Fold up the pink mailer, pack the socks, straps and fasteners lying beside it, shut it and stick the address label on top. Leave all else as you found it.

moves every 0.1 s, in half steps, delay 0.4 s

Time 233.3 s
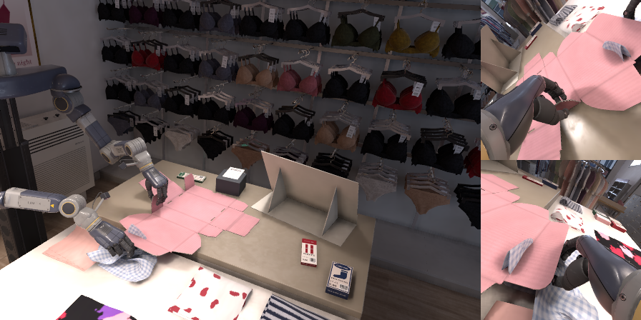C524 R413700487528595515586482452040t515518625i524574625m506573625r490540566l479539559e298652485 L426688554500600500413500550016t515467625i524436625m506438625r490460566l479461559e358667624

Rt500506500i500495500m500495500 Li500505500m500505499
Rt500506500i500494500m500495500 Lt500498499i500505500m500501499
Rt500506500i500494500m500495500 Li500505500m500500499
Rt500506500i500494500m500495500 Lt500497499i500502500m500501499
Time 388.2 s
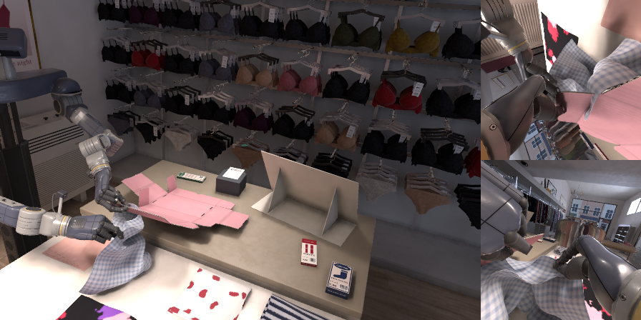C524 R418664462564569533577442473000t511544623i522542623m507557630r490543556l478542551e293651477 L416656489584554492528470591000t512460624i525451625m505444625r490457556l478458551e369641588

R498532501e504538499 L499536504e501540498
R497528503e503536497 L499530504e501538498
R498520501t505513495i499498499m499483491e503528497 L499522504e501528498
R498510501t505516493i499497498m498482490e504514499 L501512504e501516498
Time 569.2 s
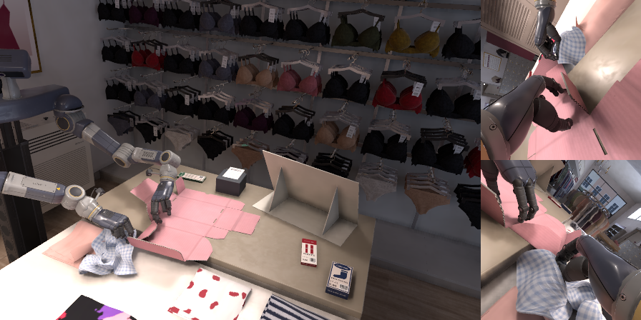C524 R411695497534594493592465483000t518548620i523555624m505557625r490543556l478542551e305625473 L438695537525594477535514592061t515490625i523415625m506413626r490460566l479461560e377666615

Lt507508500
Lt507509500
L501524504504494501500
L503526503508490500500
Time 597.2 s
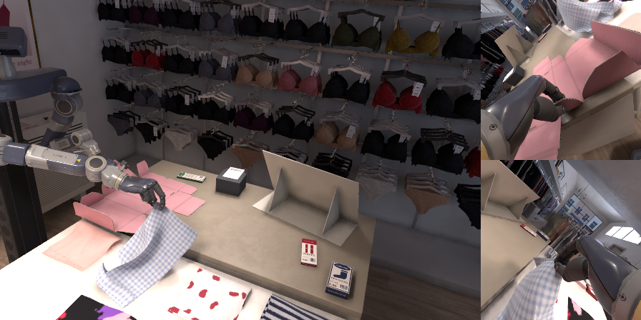C524 R444652489554583483582444487000t518545622i523554624m506554625r490543555l478542550e320608486 L365688582512599494410514542000t514459624i522447626m506447625r490457556l478459551e275677628

hold
hold
hold
hold
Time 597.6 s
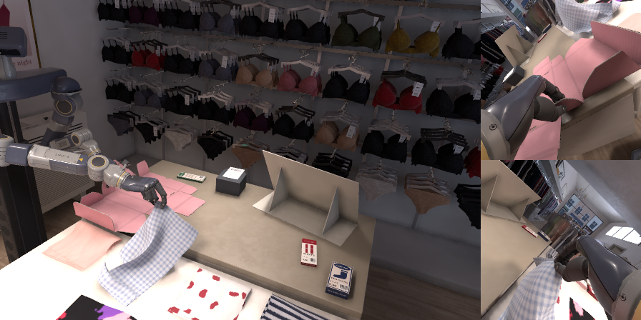C524 R445653491554583484582444487000t518545622i523554624m506554625r490543555l478542550e321609487 L365688582512599494410514542000t514459624i522447626m506447625r490457556l478459551e275677628

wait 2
R501504511
R504510520
R502518520e507510511
R499526510
R493532496
R486532483
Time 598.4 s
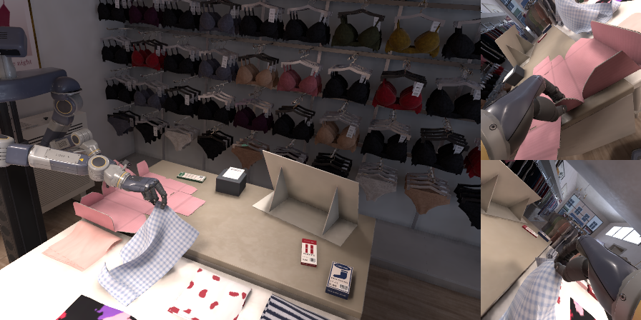C524 R445654492554583484582444487000t518545622i523554624m506554625r490543555l478542550e321609487 L365688582512599494410514542000t514459624i522447626m506447625r490457556l478459551e275677628

R482532476502500501500
R482534476501500502500
R485532474503500505500
R487528475502500507500
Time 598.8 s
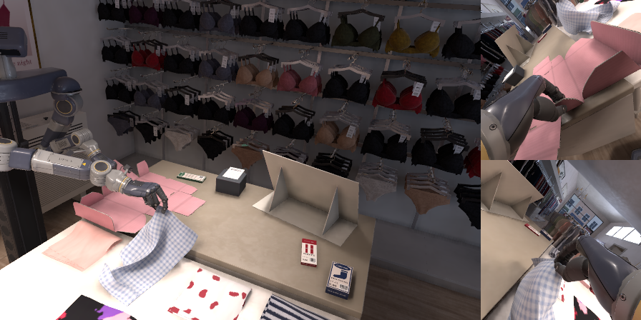C524 R445660492554583483582444487000t519545622i523554624m506554625r490543555l478542550e322613488 L365688582512599494410514542000t514459624i522447626m506447625r490457556l478459551e275678628

R485526473503500509500
R482526471503500509500
R482522471503500509500t498507497i499495498m500495497
R480522471505500510500t498505498
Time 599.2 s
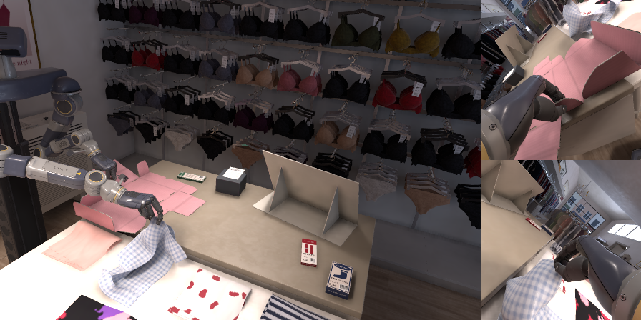C524 R442667487551584485584447486000t519545622i523554624m506554625r490543555l478542550e319617486 L365688582512599494410514542000t514459624i522447626m506447625r490457556l478459551e275678628

R481520473503500509500t498507497
R482520478504500507500t498505498e501496502 Le501502498
R485520481503500505500i500495499m500495498e489526488
R485522481503500505500e484540483
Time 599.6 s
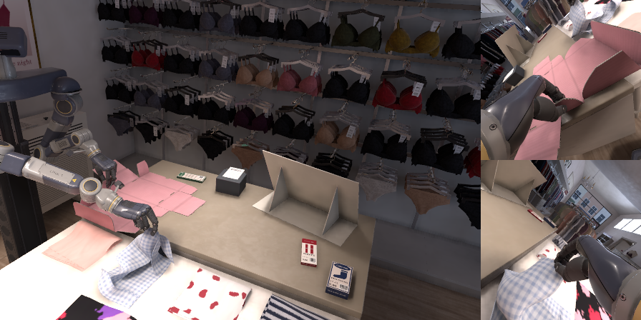C524 R438673480545588488587453485000t518545622i523554624m506554625r490543555l478542550e320613486 L365688582512599494410514542000t514459624i522447626m506447625r490457556l478459551e275678628

R486522483
R486522483t498506498
R486522485
R484522483t498507498 Lt504474488i497516493
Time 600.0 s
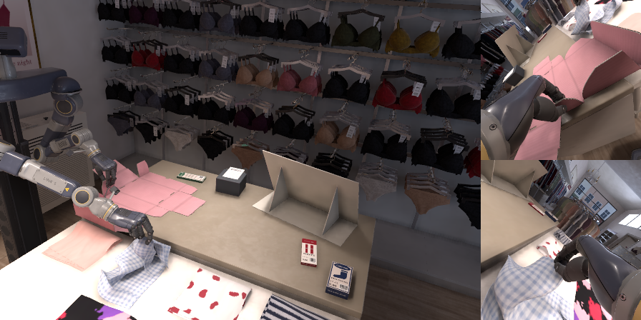C524 R435678474541591489589458484000t518545622i524554625m506554625r490543555l478542550e320611486 L365688582512599494410514542000t514459624i522447626m506447625r490457556l478459551e275677628

R486520483
R488520486 Li499518492
R488522486i498495498m500495497 Li502520490m499513493
R488520486m500494497 Li501519491
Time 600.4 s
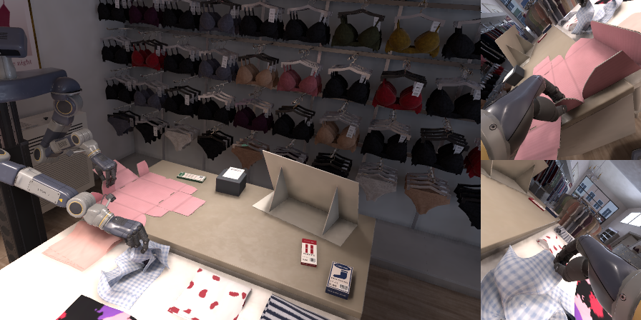C524 R433683470540591490590459484000t518544622i524553625m506554625r490543555l478542550e317618483 L365688582512599494410514542000t514459624i522447626m506447625r490457556l478459551e276678628

R490512491 Li498515493m501511494
Rt498507497 Li498513494m504507497
Lt503473487m503509496
Lt501473487m500512494
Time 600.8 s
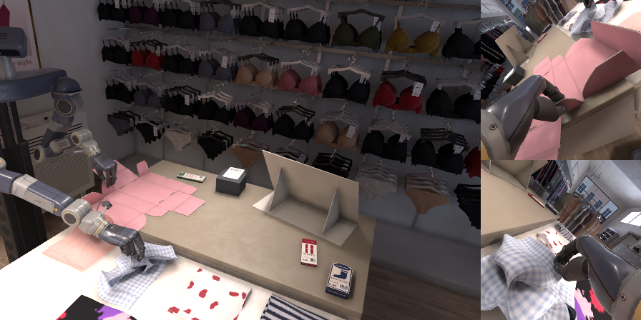C524 R430688466540591490590459484000t519545622i523553625m506554625r490543555l478542550e314626482 L366688582512599494410514542000t515460624i522448625m502447624r490457556l478459551e276678628

hold
hold
R497496503
R496494505 Lm502511494
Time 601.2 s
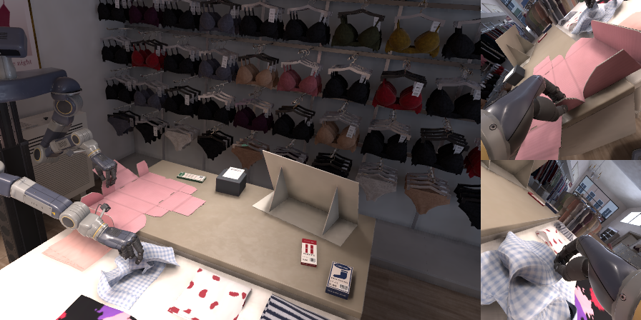C524 R430689465540591490590459484000t519544622i523554625m506554625r490543555l478542550e313628481 L366688582512599494410514542000t516460624i524448625m505447625r490457556l478459551e276678628

hold
R497496503
Lt500474488m500513493
hold
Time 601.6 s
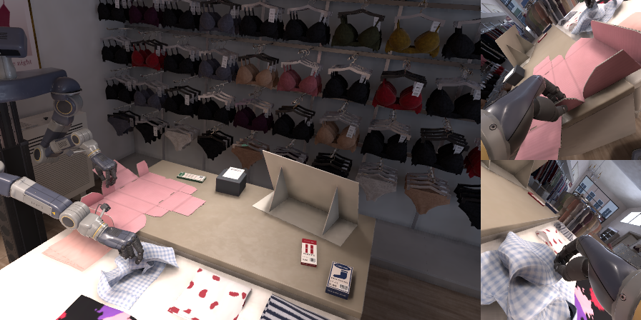C524 R430689465540591490590459484000t519544622i523554625m506554625r490543555l478542550e313628481 L366688582512599494410514542000t516460624i524448625m503447625r490457556l478459551e276678628

Li496513494m498514492
Lm496515491
hold
Li497514493m499513493
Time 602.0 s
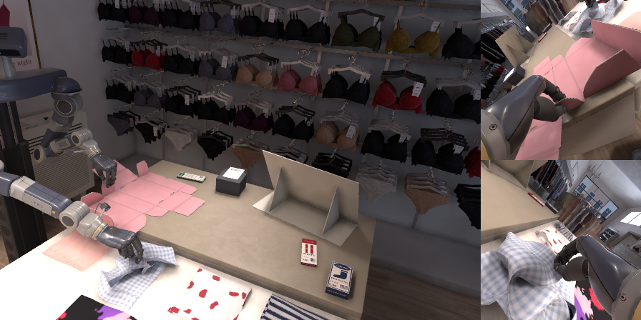C524 R429689465540591490590459484000t519544622i523554625m506554625r490543555l478542550e313627481 L366688582512599494410514542000t516460624i524448625m508447625r490457556l478459551e276678628

Lm500512494
Li498515494m502510495
Lt501483494i499510496m503506497
L499500502t500497499i499502499m500501499
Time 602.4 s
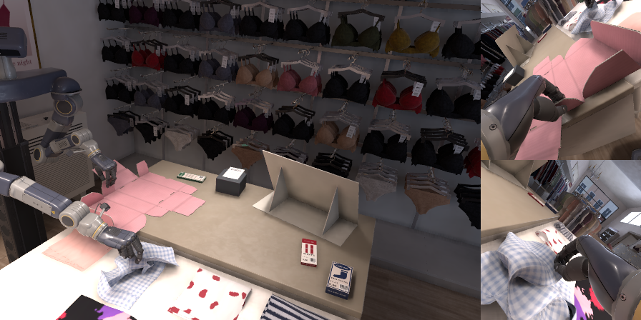C524 R429689465540591490590459484000t519544622i523554625m506554625r490543555l478542550e313627481 L365688582512599494410514542000t515460624i522448625m504447625r490457556l478459551e276678628

L500500500t499501500i498499500m498499500
Lt499502500i500498500m498498500
Lt500503500i500497500m499497500
Lt500506500i500492500m499494500r500501501l500501501
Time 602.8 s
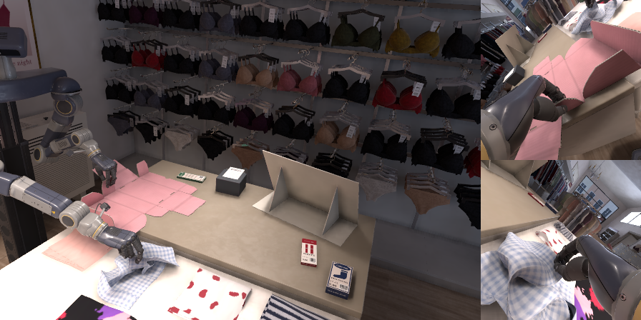C524 R429689465540591490590459484000t519544622i523554625m506554625r490543555l478542550e313627481 L365688582512599494410514542000t515460624i523448626m505447625r490457556l478459551e276678628

Lt500514499i500487500m500486500r501503503l501502503
Lt500512500i501487500m502488500r500502506l501502505
hold
Li501496500m503497500r500500503
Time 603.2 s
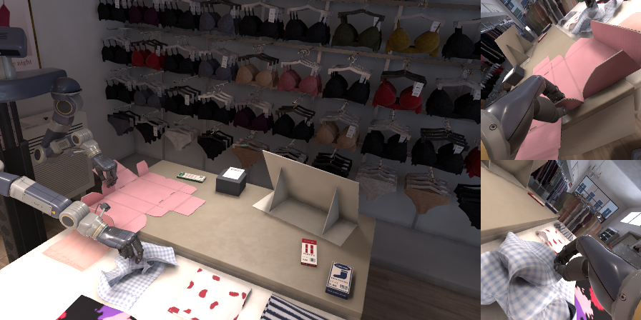C524 R429689465540591490590459484000t519544622i523554625m506554625r490543555l478542550e313627481 L366688582512599494410513542005t514463625i522445625m503444625r490458556l478459551e276678628

Lt501501500i501499500r500500502l500500502
Lr500500502
L499498504r500500502l500500502
Lr500500502
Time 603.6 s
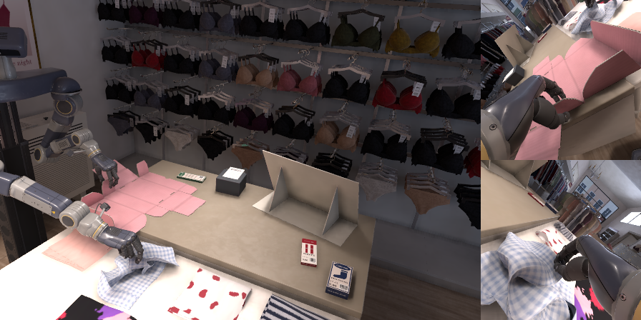C524 R429689465540591490590459484000t519544622i523554625m506554625r490543555l478542550e313627481 L366688582512599494410514542030t514476624i523431625m504431625r490460562l479461556e276678628

L499490504t500501500i500499500m500499500r500500502l501500502
L498472506
L498454506t500502500i500497500m500498500
L501444504498504499500t500502500i500498500
L511442503498508501500t500502500i500498500m500498500
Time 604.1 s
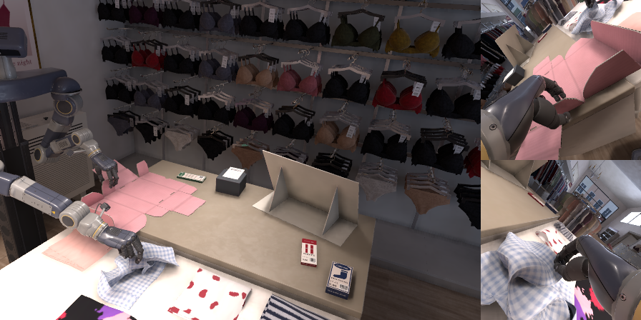C524 R429689465540591490590459484000t519544622i523554625m506554625r490543555l478542550e313627481 L366688582512599494410514542031t515476624i524430625m506430625r490460564l478461558e276678628

L532446505496514501500
L550450507495518503500t500502500i500499500m500498500
L558452507495520503500i500499500
R497498503 L563450507493522502500t500502500i500499500
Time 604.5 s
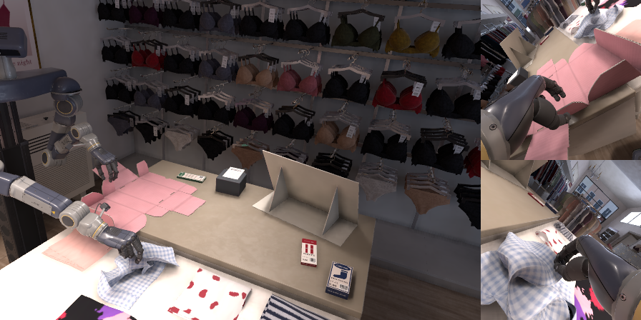C524 R429689465540591490590459484000t519544622i523554625m506554625r490543555l478542550e313627481 L366679583513599493411514543035t515478624i524428626m506428625r490460566l479461559e287683628

L561450506493522502500i500499500
L555452506493520502500i500499500m500499500
L546458506493518502500
L534468504494514500500
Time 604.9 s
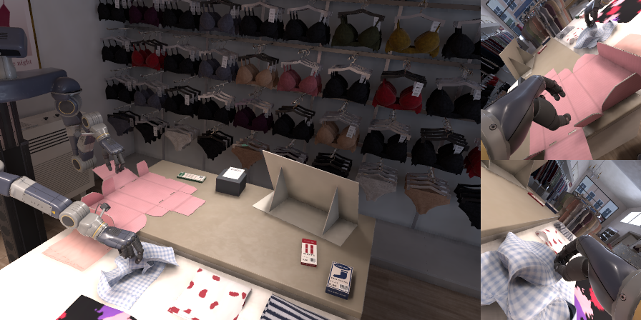C524 R430689465540591490590459484000t519544622i523554625m506554625r490543555l478542550e313627481 L376668584510599489416515553039t515480624i524427626m506426625r490460566l479461559e322686635

L516484503
hold
L498498499
hold
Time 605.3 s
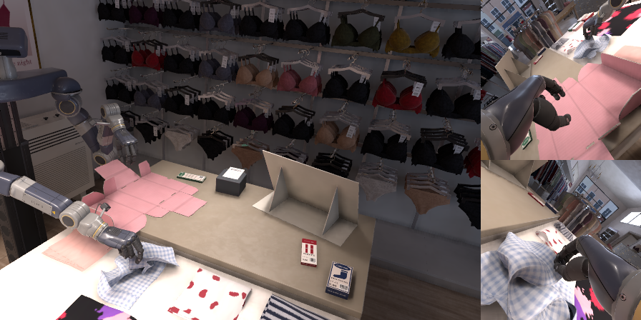C524 R430689465540591490590459484000t519544622i523554625m506554625r490543555l478542550e313627481 L387659585507598484424516563041t515481624i524425626m506425625r490460566l479461559e343678641

hold
hold
hold
hold
L498500499
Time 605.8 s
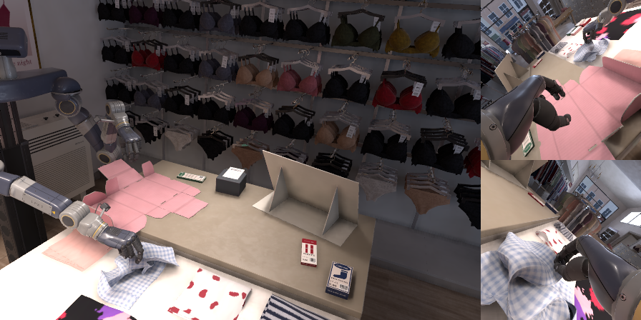C524 R430689465540591490590459484000t519544622i523554625m506554625r490543555l478542550e313627481 L391656585506598481427517566041t515481624i524425626m506425625r490460566l479461559e346677642

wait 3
R497506503e503508503 L498506501e501506502
R497520503e503522503 L498522501e501520502
R497536503e501540502 L498538501e499536502
R496544501e501552504 L498546499e496544499
R496546501e501554504 L498546499e494544498
R496540501e501546502 L498540501e500540500
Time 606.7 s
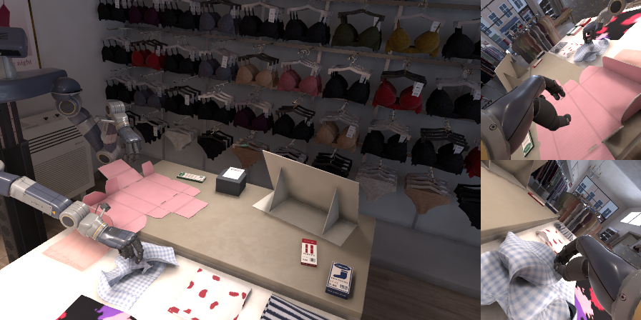C524 R430690465540591490590459484000t519544622i523554625m506554625r490543555l478542550e313627481 L391657585506598481427517566041t515481624i524425626m506425625r490460566l479461559e346678642

R497526503e502530501 L498526501e512530502
Rt498511496i499493498m500492496
R496506501499500502500t499514494i498492497m500491495
Rt499517492i498490496m499489494
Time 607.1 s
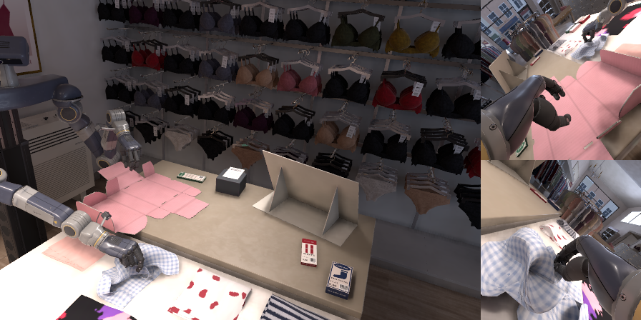C524 R429699465540591490590459484000t518544622i523553625m506554625r490543555l478542550e313637481 L390666585506598481427517566041t515481624i524425626m506425625r490460566l479461559e344687642

Rt499520490i497489495m499487493
Rt500522488i497487494m499486492
hold
hold
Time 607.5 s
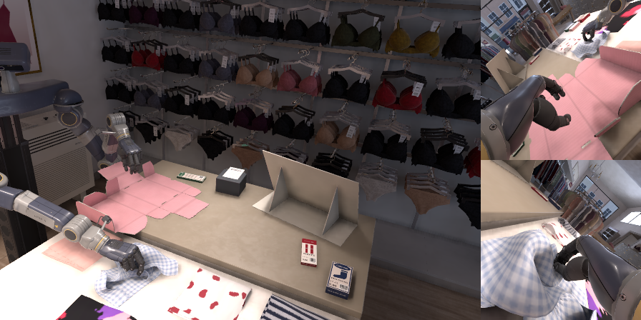C524 R430702465540591490590458484000t519545622i523553625m506554625r490543555l478542550e313640481 L390669585506598481427517566041t515481624i524425626m506425625r490460566l479461559e346690642

R493510502494500492500
R493516504492500485500e510476503
R494516506493500488500e522472511
R497514511495500494500
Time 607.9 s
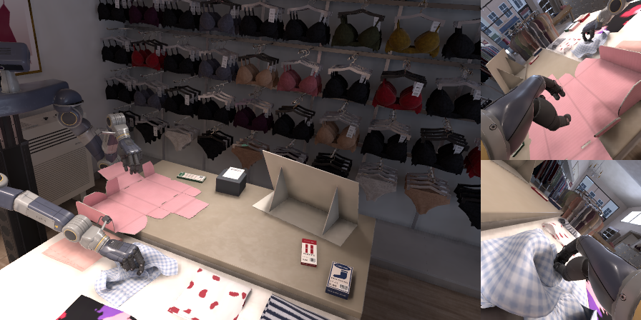C524 R430702465540591490590459484000t519545622i523553625m507554625r490543555l478542550e313640481 L390670585506598481427517566041t515481624i524425626m506425625r490460566l479461559e346690642

R500512515 L500500500
R505510518t499522489
R504508520
R504506522e514498515
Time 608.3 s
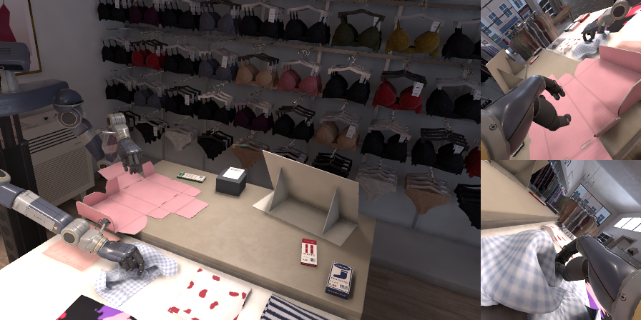C524 R430702466548587487586450485000t519545622i524553625m508555625r490543555l478542550e315636481 L390670585506598481427517566041t515481624i524425626m506425625r490460566l479461559e346690642

R506504523e514502515
R508504523e512504514
R505506518t499516492i498491496m498490494r500499501l500499501e511508512
R501504511t497499499i500503499m498502498r500498504l501498505e506508506
